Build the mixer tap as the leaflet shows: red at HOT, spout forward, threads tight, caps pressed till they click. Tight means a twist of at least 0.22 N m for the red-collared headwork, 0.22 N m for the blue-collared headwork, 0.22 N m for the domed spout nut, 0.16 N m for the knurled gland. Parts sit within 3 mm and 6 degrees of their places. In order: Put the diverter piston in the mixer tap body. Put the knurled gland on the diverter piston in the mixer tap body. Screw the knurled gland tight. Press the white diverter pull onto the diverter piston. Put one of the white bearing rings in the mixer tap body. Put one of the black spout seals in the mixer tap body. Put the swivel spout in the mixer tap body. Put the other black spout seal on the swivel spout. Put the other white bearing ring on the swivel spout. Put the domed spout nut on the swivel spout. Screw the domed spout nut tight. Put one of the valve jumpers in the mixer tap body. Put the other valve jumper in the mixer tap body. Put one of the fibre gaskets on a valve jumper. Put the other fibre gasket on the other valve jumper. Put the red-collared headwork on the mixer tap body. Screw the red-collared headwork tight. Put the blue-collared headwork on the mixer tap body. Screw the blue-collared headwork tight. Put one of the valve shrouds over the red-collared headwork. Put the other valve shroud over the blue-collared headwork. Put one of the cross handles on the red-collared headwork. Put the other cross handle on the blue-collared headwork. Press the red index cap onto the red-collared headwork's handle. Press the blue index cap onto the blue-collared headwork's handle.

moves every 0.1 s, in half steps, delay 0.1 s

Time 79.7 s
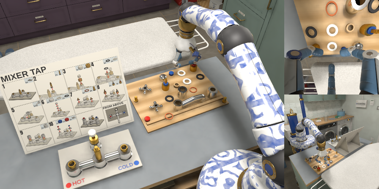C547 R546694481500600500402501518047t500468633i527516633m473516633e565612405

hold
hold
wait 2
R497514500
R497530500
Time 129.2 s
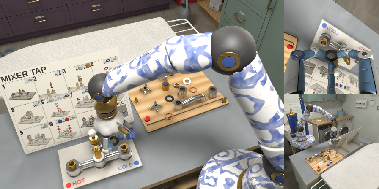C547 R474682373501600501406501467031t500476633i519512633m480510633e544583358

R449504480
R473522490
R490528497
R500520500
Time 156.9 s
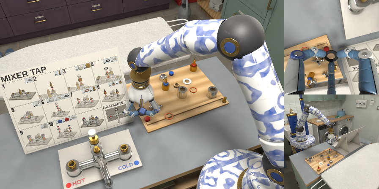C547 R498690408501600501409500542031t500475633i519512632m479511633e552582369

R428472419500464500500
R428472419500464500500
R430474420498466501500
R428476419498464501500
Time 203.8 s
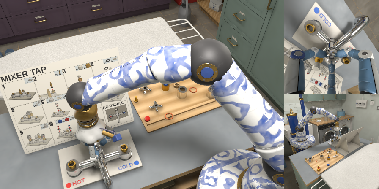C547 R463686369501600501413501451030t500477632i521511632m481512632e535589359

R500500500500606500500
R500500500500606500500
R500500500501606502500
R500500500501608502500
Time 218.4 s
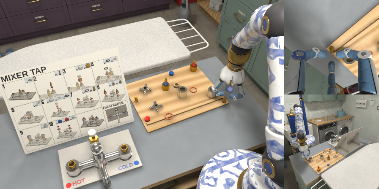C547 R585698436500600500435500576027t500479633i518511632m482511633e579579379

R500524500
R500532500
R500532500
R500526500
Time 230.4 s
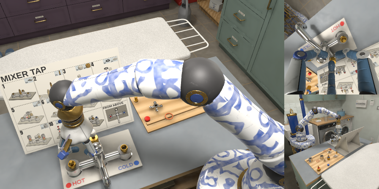C547 R456678366499600501425499566023t500481633i517509633m483510633e529591347

R593468553500472497500
R592478562500472497500
R585488569500472497500
R578496579499472498500
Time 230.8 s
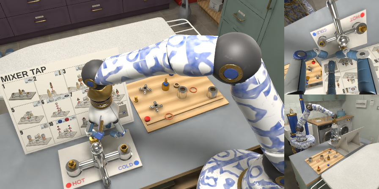C547 R475672377500600501413499550023t500481633i517509633m483510633e544580350

R572502586499472498500
R562510591500472497500
R552518596500472497500
R542526598502472499500e498514541
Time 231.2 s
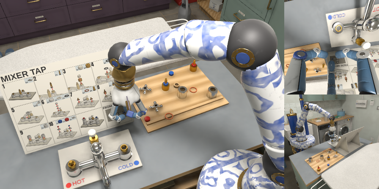C547 R489674395500600500405500531023t500481633i517509633m483510633e552577356

R534530601500472500500e491522546
R524536601500472500500
R515542603502474499500
R509548600503474500500
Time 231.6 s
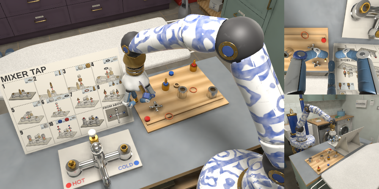C547 R496680416501600499401501511023t500481633i517509633m483510633e551582367

R501550596503476500500
R494550586501478502500
R490550574501480502500
R490544551503484500500
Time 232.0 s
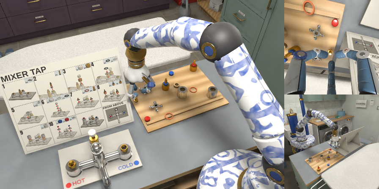C547 R496691435501600499400501494023t500481633i517509633m483510633e547593381

R491534531503490500500
R493518515
R498506504
Ri500501500
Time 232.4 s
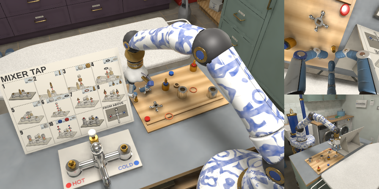C547 R495697442501600500401501487023t500481633i517509633m483510633e545602387

hold
hold
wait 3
R496506498499492508500
R494516495497486517500i501501500
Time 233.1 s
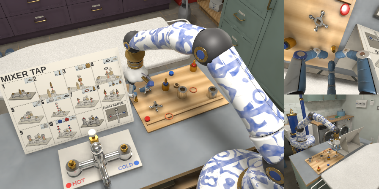C547 R495697442501600500401501487023t500481633i517509633m483510633e545601387

R495522496495480521500
R495524496495478524500
R499528498494480522500
R502528499496484518500
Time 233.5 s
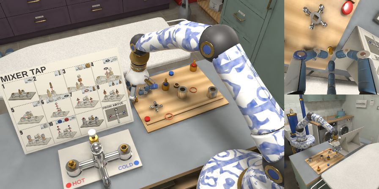C547 R493701441487599496404487474024t500481633i517510633m483510633e550601390

R500524500495490511500i499500500
R500518500
R500510500
hold
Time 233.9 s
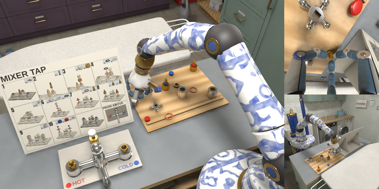C547 R493706440480598492408478467023t500481633i517510633m483510633e554603395

hold
Rt500503500i498498500m503499500
Rt500505500i496497500m505498500
Ri496497500m505498500
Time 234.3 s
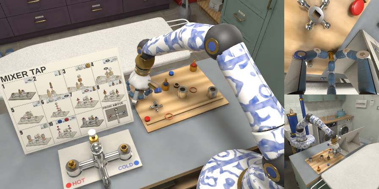C547 R493707440479598492408478468021t500483633i516509633m484509633e554604395

Rt500504500i496497500m505497500
Rt500504500i496497500m504497500
Rt500504500i495498500m504497500
Rt500500499i499500500m501499500
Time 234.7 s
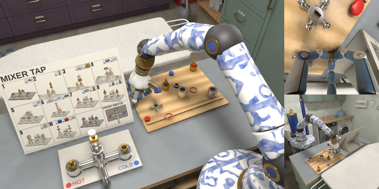C547 R493707440479598492408478468010t500487633i511506633m489507633e554604395

R501498502t500504496i493496494m507496494
R503496500t500509492i487492488m514492487
R503492500t500513491i483490484m518490484
R503486500i484491487
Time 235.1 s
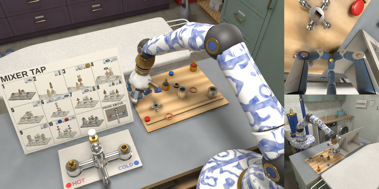C547 R493706440479598492408478468007t500488631i509505631m490505631e554603395

R507480502m517491487
R510476503
R510476503i485490487m517491486
R507478502
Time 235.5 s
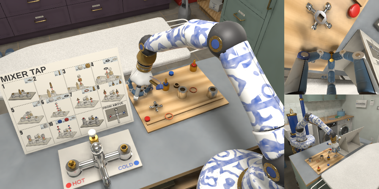C547 R495702441479598492408478468006t500489632i509506631m490505632e555601394

R504482502
R503486500
hold
hold
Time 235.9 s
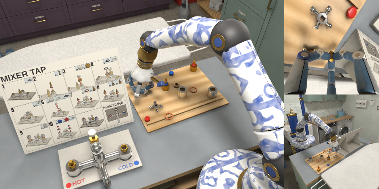C547 R496699441479598492408478468006t500489632i509506631m490505632e556599393

hold
R507486492502500499500
R515470479
R524460458502500496500
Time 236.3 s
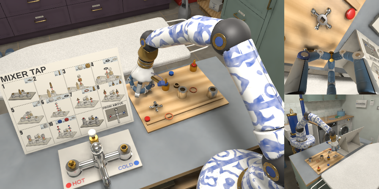C547 R496697440480598493408479468006t500489632i509506631m490505632e557598392

R531458438501500494500
R531460420501500492500
R527462411501500492500
R518468403502500489500
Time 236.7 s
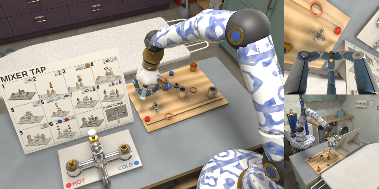C547 R502689427483598495407483468006t500489632i509506631m490505632e561587382

R509474397502500489500
R496480396502498489500
R485488397501498492500
R471494400501500492500t500512491i486489487m517492486
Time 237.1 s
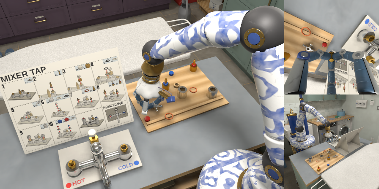C547 R503684406490599497406490467006t500489632i509506631m490505632e563577368

R459500403501500492500
R448508409502500489500
R443516418503500490500
R442524431501500492500
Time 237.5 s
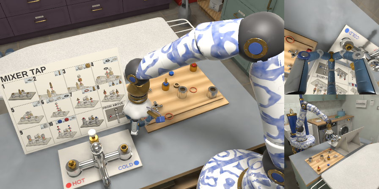C547 R494685386497600499406497467006t500489632i509505631m490505632e558575360

R447526447501500494500
R461528467
R479524481
R491514491500500500500
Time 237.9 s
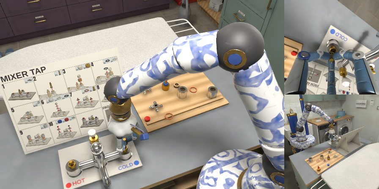C547 R485690377501600500405501467006t500489632i509505631m490505632e548580358

hold
hold
hold
hold
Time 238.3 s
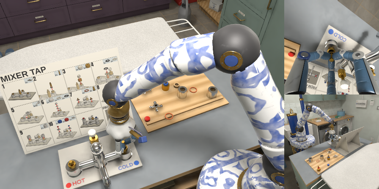C547 R484691376501600500406501467006t500489632i509505631m490505632e547581358

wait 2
R500504500
R500508500
R503510500
R503508500
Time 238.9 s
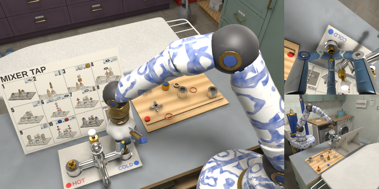C547 R484693376500600500406501467006t500489632i509505631m490505632e546581359

R500506500
R498506501
R498506501
R500506500
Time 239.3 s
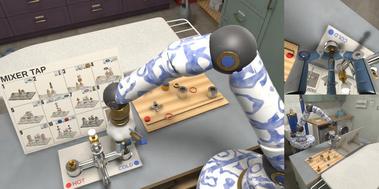C547 R484694376501600500406501467006t500489632i509505631m490505632e546582359

Rt500512490m518493486
hold
hold
R500504500
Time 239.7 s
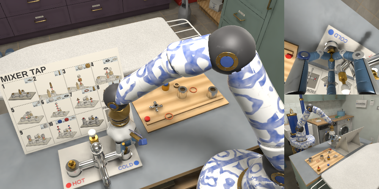C547 R484695376501600500406501467006t500489632i510505631m490505632e545582359

R500510500
R500510500
R501508502
hold
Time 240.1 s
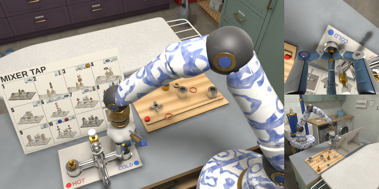C547 R484697376501600500406501467006t500489632i510505631m490505632e544583360

R500502500
hold
hold
Rt500507496i493494495m510496494
Rt500500501i499500500m501500500
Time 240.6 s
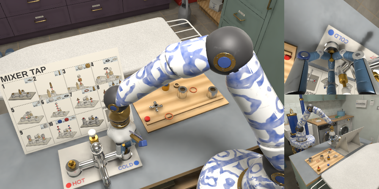C547 R484697376500600500406501467006t500489632i510505631m490505632e544583360

Rt500499500i501500500m499500500
Rt500498500i501501500m498501500
Rt500498499i502501500
Rt500497500i502501500m498502500
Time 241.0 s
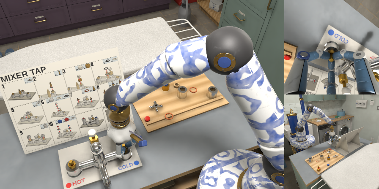C547 R484697376500600500406501467010t500487632i511506632m489506632e544583360

Rt500494500i505503500m494504500
Rm494504500
Rm496503501
Rt500498501m499501501
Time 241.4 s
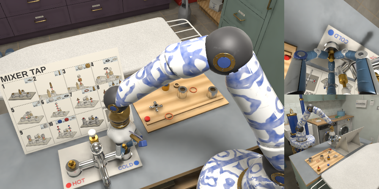C547 R484697376501600500406501467020t500482632i515508632m484509632e544583360

R500494500t500500501i501501501
R500486500
R502478499
R503474500
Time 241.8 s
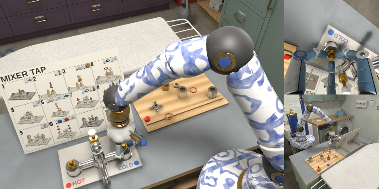C547 R484696376500600500406501467023t500480633i516509633m483510633e545583360

R500478500
R500488500
hold
hold
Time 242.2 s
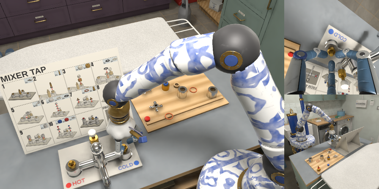C547 R484692376500600500406500467023t500481633i517509633m483510633e547581359

R511490512t500498500i502502500m498501500
R524480527t500492500i507504500m493504500
R541480547t500489501i509505500m491505500
R556488563t500492500
